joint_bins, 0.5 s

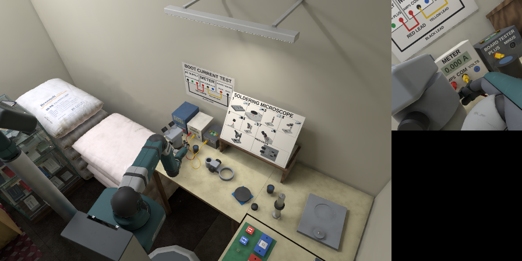R joints -10 92 81 -73 82, 692 151 861, 65 72 -23, 74 -67 0, 90, tips 15 -6 124, 21 99 125, 5 100 125. Torso joints 809. Base. Camera -246 -500 2156, 61 33 -72, 38 -92 -9

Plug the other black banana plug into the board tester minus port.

135 99 186 113 107 240 128 128 128 128 128 128 128 127 128 128 128 128 128
